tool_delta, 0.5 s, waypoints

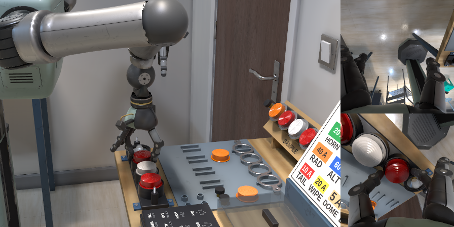R -76 586 1168, 0 100 0, -84 0 54, 59, tips 0 -39 145, 23 89 140, 0 37 147, -23 94 137. L -28 452 1605, 0 100 0, 11 0 -99, 126, tips 0 76 145, 23 -100 131, 0 -74 147, -23 -100 131. Base. Camera 646, 0 37 93, 100 -1 0

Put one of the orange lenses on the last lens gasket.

R493496488500501499507t500498500i500513490m500504500r500507494 L500500500500500500500t500500500i500497497r500497497 B500500500
